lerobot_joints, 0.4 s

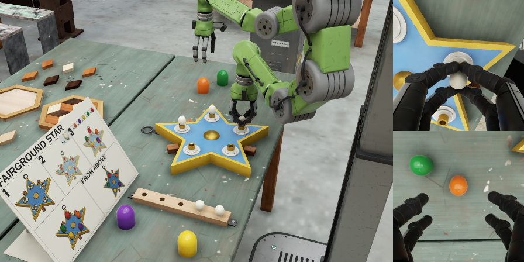R joints 22 19 32 54 131 133 20, 559 -388 176, 0 0 -100, 0 100 0, 82, tips 18 -49 147, 18 49 147, -18 49 147, -18 -49 147. L joints -51 -15 43 71 137 124 -159, 317 -96 90, 0 1 -100, -97 -23 0, 0, tips 18 7 145, 18 -6 145, -18 -6 145, -18 7 145. Torso joints 835. Base. Camera 29 1187 941, 28 -77 -57, -94 -34 0
{"right_j1.pos": 21.7, "right_j2.pos": 19.3, "right_j3.pos": 32.0, "right_j4.pos": 53.7, "right_j5.pos": 131.3, "right_j6.pos": 132.6, "right_j7.pos": 19.6, "right_grip.pos": 65, "right_thumb_x.pos": 18.4, "right_thumb_y.pos": -49.0, "right_thumb_z.pos": 146.6, "right_index_x.pos": 18.4, "right_index_y.pos": 48.6, "right_index_z.pos": 146.8, "right_middle_x.pos": -18.4, "right_middle_y.pos": 48.6, "right_middle_z.pos": 146.8, "right_ring_x.pos": -18.4, "right_ring_y.pos": -48.7, "right_ring_z.pos": 146.8, "left_j1.pos": -51.3, "left_j2.pos": -14.7, "left_j3.pos": 43.0, "left_j4.pos": 71.1, "left_j5.pos": 136.6, "left_j6.pos": 123.9, "left_j7.pos": -158.7, "left_grip.pos": 0, "left_thumb_x.pos": 18.5, "left_thumb_y.pos": 7.4, "left_thumb_z.pos": 145.0, "left_index_x.pos": 18.4, "left_index_y.pos": -5.8, "left_index_z.pos": 145.4, "left_middle_x.pos": -18.4, "left_middle_y.pos": -5.8, "left_middle_z.pos": 145.3, "left_ring_x.pos": -18.4, "left_ring_y.pos": 7.0, "left_ring_z.pos": 145.3, "t1.pos": 834.7, "forward.pos": 0.0, "left.pos": 0.0, "turn_left.pos": 0.0}

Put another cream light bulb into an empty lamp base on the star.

{"right_j1.pos": 21.7, "right_j2.pos": 19.4, "right_j3.pos": 31.9, "right_j4.pos": 53.6, "right_j5.pos": 131.3, "right_j6.pos": 132.5, "right_j7.pos": 19.6, "right_grip.pos": 65, "right_thumb_x.pos": 18.4, "right_thumb_y.pos": -49.2, "right_thumb_z.pos": 146.6, "right_index_x.pos": 18.4, "right_index_y.pos": 49.0, "right_index_z.pos": 146.8, "right_middle_x.pos": -18.4, "right_middle_y.pos": 49.0, "right_middle_z.pos": 146.8, "right_ring_x.pos": -18.4, "right_ring_y.pos": -49.0, "right_ring_z.pos": 146.8, "left_j1.pos": -51.3, "left_j2.pos": -14.7, "left_j3.pos": 43.0, "left_j4.pos": 71.1, "left_j5.pos": 136.6, "left_j6.pos": 123.9, "left_j7.pos": -158.7, "left_grip.pos": 20, "left_thumb_x.pos": 18.5, "left_thumb_y.pos": 20.3, "left_thumb_z.pos": 147.1, "left_index_x.pos": 18.4, "left_index_y.pos": -21.1, "left_index_z.pos": 146.9, "left_middle_x.pos": -18.4, "left_middle_y.pos": -19.2, "left_middle_z.pos": 146.4, "left_ring_x.pos": -18.4, "left_ring_y.pos": 19.6, "left_ring_z.pos": 146.4, "t1.pos": 834.8, "forward.pos": 0.0, "left.pos": 0.0, "turn_left.pos": 0.0}
